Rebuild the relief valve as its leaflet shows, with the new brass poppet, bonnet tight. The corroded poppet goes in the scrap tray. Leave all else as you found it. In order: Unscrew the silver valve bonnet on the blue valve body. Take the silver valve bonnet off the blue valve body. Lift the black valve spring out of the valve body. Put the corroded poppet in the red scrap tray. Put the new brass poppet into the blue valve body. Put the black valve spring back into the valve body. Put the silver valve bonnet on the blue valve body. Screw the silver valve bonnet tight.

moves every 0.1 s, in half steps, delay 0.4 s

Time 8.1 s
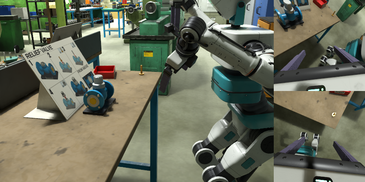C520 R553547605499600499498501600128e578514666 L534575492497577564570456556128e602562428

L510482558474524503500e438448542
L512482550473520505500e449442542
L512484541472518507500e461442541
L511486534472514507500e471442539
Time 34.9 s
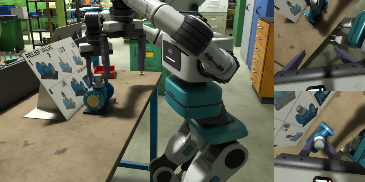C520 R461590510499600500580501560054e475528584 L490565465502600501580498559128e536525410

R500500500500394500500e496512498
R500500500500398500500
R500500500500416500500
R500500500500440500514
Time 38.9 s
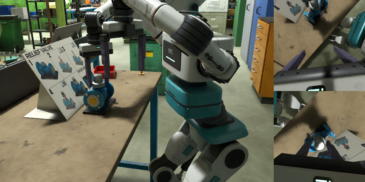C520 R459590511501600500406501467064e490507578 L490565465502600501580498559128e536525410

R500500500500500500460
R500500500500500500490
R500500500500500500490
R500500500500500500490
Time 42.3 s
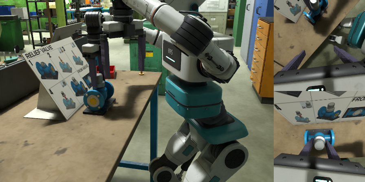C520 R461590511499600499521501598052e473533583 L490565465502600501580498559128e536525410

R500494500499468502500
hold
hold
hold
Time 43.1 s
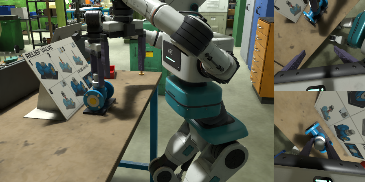C520 R460589511500600498446501584052e472536583 L490565465502600501580498559128e536525410

R500458500500522500500e512468493
R500472500500514500500e512470497
R502486501
R500496500500502500500
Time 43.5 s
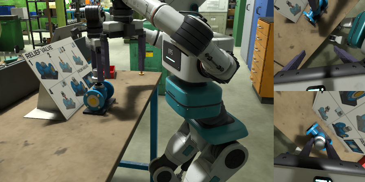C520 R460581511500600498459501591052e474531582 L490565465502600501580498559128e536525410

R500498500
hold
hold
hold
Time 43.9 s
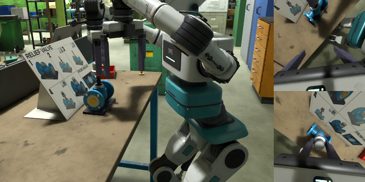C520 R461576511500600498468501595052e476527581 L490565465502600501580498559128e536525410

R506504525500498500500 L489504519500500500460e493486514
R515512553500494500500 L475510539500500500460e482476529
R520518580500492500500 L461514559500500500460e464480543
R523522593501490498500 L453520571500500500460e450488554
R526528596501488498500 L451520576500500500460e447492561
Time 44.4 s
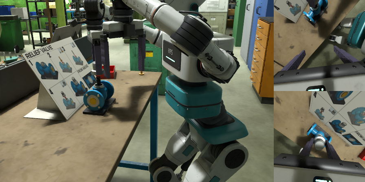C520 R462577514499600499467501594052e475527584 L489566467502600501580498560128e536524411

R526534596501488498500 L450518578499500502460e447494566
R523538597501490498500 L448518577501500503469e450498569
R521542596501490498500 L448518577e453502571
R520546593503488499500 L448518577e455506576
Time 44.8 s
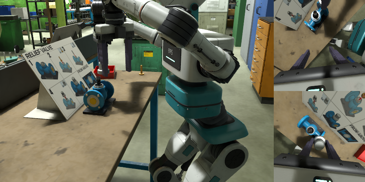C520 R466583534499600498459502591052e476532604 L478570483503600500580498559058e526520423

R517550585503488499500 L448518577e460508581
R515564567501490498500 L453518571e467510575
R509578546501492498500 L461518559e474512565
R504576524503494499500 L474520541e481510546
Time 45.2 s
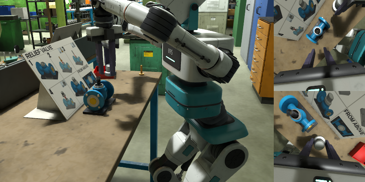C520 R471593555499600498451501587052e483540625 L467574500502600501580498559038e515521439

R501564507502496501500 L484520524
R503544499 L491512509
R503528499500498500515
R500514500498500499514 L500500500500500500500
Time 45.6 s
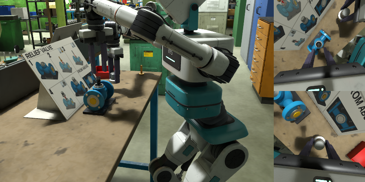C520 R473609564501600499447501585052e489549635 L460578512502600500580498559038e509523454

hold
R500502500500500500500 L500500500
hold
hold
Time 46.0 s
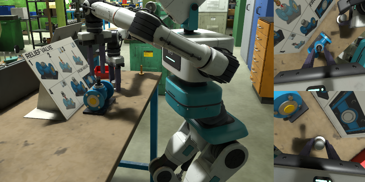C520 R473615564500600499446501584052e489552636 L459579513502600501580498559038e508524455

hold
hold
L502520496
L503540495
L500544496
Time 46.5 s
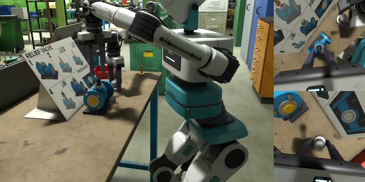C520 R473615564500600499446501584066e489552636 L459579513502600501580498559038e508524455

L499538497
L501522498
hold
hold
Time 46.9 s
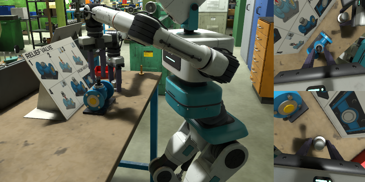C520 R473615564500600498446501584066e489552636 L459587512502600501580498559038e507527453

L500500500500500500462
L500500500
hold
hold
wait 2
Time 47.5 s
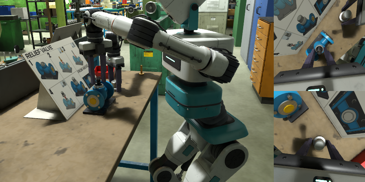C520 R473615564500600499446501584066e489552636 L459588511502600501580498560038e507528451

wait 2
R500476500 L500480500
R500450500500500500468 L500458500
R500426496 L501444503e510472516
R498414486 L502440501e514470518
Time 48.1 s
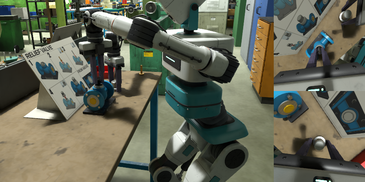C520 R473615564500600499446501584066e489552636 L459588512502600501580498560019e507528451

R493420459e475454455 L499436493e513472515
R488436432e463452434 L497438479
R484448417 L489460448
R482454412 L481486418
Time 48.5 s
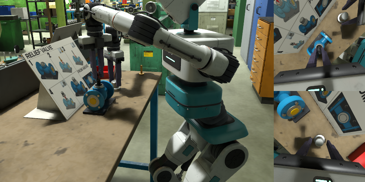C520 R473603563500600498446501584066e488546634 L459579512502600501580498560019e509523454

R480460407 L476498405
R480464407 L477500403
R477470407e483470410 L478500406e512504455
R475474408 L478498406e514502460
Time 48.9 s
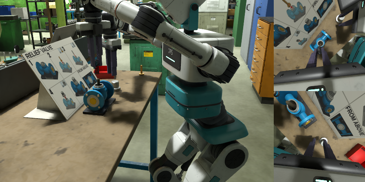C520 R470589548500600499446501584034e480537617 L458568504502600501580498559019e511521450

R476480411 L479498408e513506464
R478486419 L479500408e508510468
R483500441 L479500413e507508475
R489514466 L481500423
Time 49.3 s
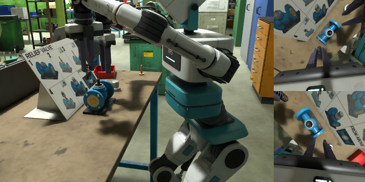C520 R465581527501600499446501584034e475530596 L453568483502600501580498559019e513523440

R493514486 L485502442
L487502461
L493500481
L498498495
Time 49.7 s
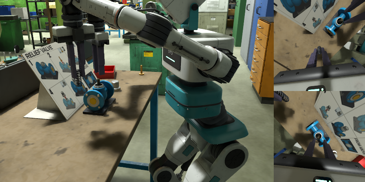C520 R461580512501600499446501584034e474529582 L448568461502600501580498559019e515525434

hold
hold
hold
hold
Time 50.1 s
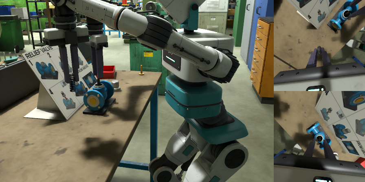C520 R461581511500600499446501584034e474530582 L446569456502600501580498560019e515525434

L501500503
hold
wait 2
R498518499
R496536498
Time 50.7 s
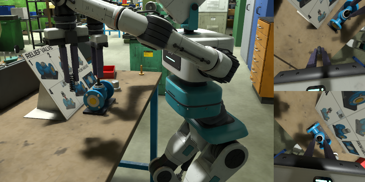C520 R461581511500600498446501584034e474530582 L446568456502600501580498559019e515525434

R496540500
R497532501
R502518501
hold
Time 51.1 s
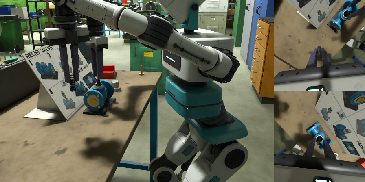C520 R460586511500600499446501584034e473532583 L446568456502600501580498560019e515525433

R500500500
R500500500500500500466
hold
hold
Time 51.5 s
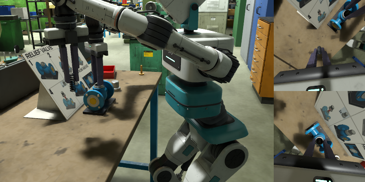C520 R460589511500600499446501584034e473534583 L446568456502600501580498560019e515525433

hold
hold
hold
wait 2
R499476502
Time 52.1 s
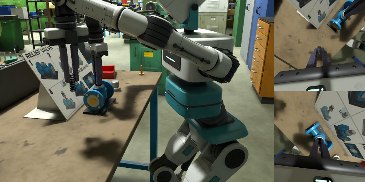C520 R460589511500600499446501584011e473534583 L446568456502600501580498560019e515525433

R499452502
R499434506500502500500
R499434517502504501500e520458505
R497462554502510501500e521462545
R493494590500516500500e513488586
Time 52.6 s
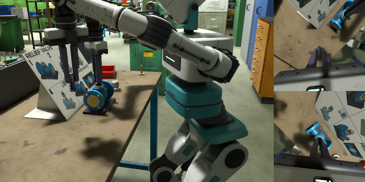C520 R460582511501600498446502584011e473532583 L446568456502600501580498560019e515525434

R491508608498520499500e511510604
R490510610501522498500e515516600
R491512608503520499500e520520593
R491516608503520499500e525522592
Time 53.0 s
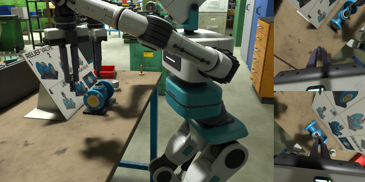C520 R459576522499600499452501588011e477526593 L446568456502600501580498560019e515525434

R492514607501520498500e530526587
R493510605501522498500e535526581
R494512606502522501500e541526577
R494512608502520501500e545528574
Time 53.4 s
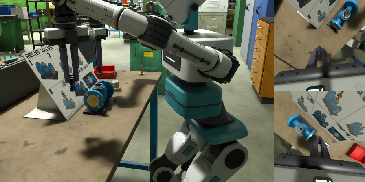C520 R457579549500600498469502595011e481530614 L446568456502600501580498560019e515525434

R494512608501520498500e545530565
R492510607501520498500
R490510606502520501500
R492510607502520501500
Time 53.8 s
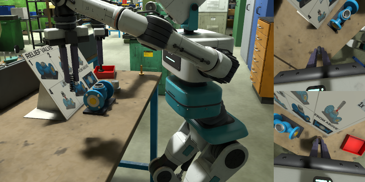C520 R456581570499600498482502598011e490536632 L446568456502600501580498560019e515525434

R493510605502520501500
R493512605502520501500
R492512607501520498500
R492512607501520498500
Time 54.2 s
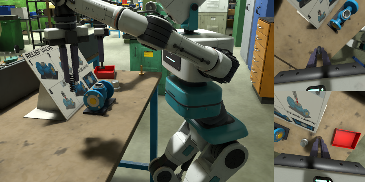C520 R454584596499600498500502600011e501544645 L446568456502600501580498560019e515525434

R493516599502520501500
R493522585502520501500
R493528557502516501500
R495530529502510501500
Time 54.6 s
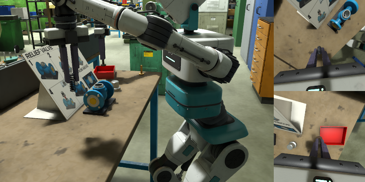C520 R452587620500600498515502599011e510551652 L446568456502600501580498560019e515525434

R498518510
hold
R500500500
hold
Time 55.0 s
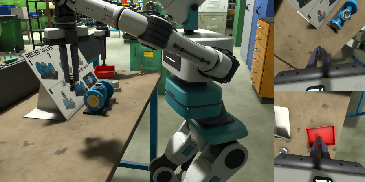C520 R451593630499600499525502597011e515555654 L446568456502600501580498560019e515525434

R500502500
R500518500
R500536500
R500546500
R500544500
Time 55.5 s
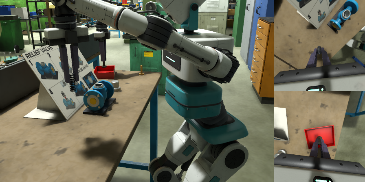C520 R451594630499600499525501597011e515555655 L446568456502600501580498560019e515525434

R500534500
R500524500500502500523
R500512500
R502504501500500500500
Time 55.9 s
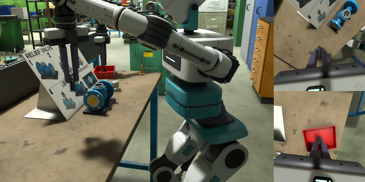C520 R451604630499600499525501597011e517557656 L446568456502600501580498560019e515525434

hold
R500500500
hold
hold
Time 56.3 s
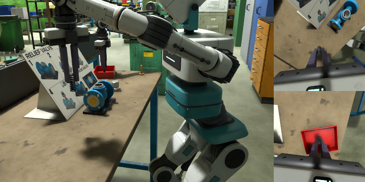C520 R451606630499600499526501597034e518558656 L446568456502600501580498560019e515525434

hold
R500474500
R505448498500500500504
R532444497
R558454499500498500500
R549476499
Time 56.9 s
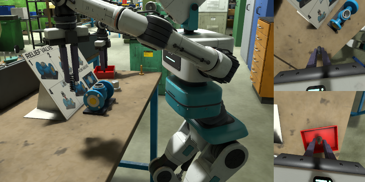C520 R451602631499600499526501597034e518558656 L446568456502600501580498560019e515525434

R529494498
R518500500
R517500501
R517498501e509502504
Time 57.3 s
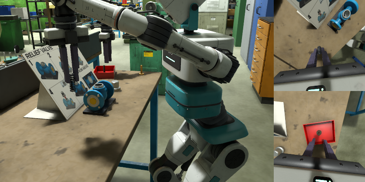C520 R460594630498600499525501597038e522558657 L446568456502600501580498560019e515525434

R515498501e509500504
R515500501e516490503 Le503498499
R517500501
R520500500
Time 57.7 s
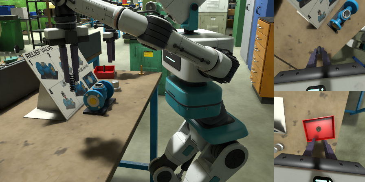C520 R464594630499600499525501597038e524560658 L446568456502600501580498560019e515525434

R518498500
R515498501
R515500501
R520500500
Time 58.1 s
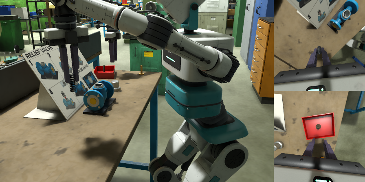C520 R468594630499600499525501597038e528559659 L446568456502600501580498560019e515525433

R550500501500498500500
R586502501500496500500e589488509 Le502500501
R606500501e615474504
R607498502499498497500e623460492
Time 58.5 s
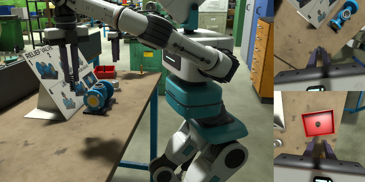C520 R473594630499600499525501597038e531559660 L446568456502600501580498560019e515525433

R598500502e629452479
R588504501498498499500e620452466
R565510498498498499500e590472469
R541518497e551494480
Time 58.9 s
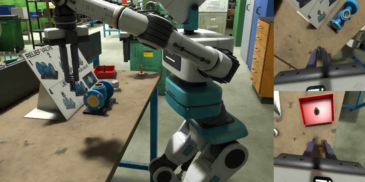C520 R495594631499600499523501597038e555554660 L446568456502600501580498560019e515525434

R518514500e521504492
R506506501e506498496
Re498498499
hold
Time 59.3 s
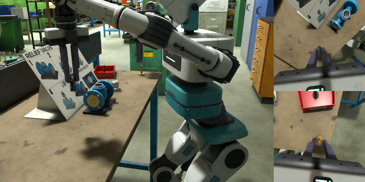C520 R507596631499600499522501598038e575548654 L446568456502600501580498560019e515525434

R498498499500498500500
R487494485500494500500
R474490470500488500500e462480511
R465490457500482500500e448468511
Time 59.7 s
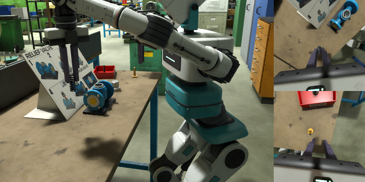C520 R508597631499600499522502598038e576548654 L446568456502600501580498560019e515525434

R464490450500480500500
R471502458500484500500
R481514474500490500500
R493512488
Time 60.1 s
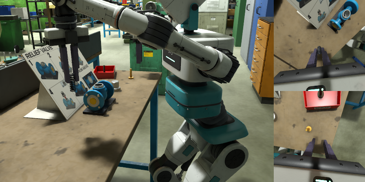C520 R502595624500600499511501599038e568544656 L446568456502600501580498560019e515525434

hold
R500500500
hold
R498498499500498500500
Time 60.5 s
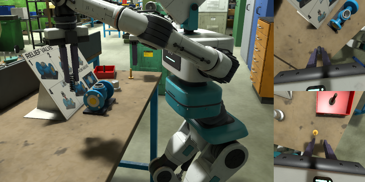C520 R498597619500600499505501600038e559544658 L446568456502600501580498560019e515525434

R486492487500492500500
R472486471500486500500
R470498470500484500500
R476512480500488500500
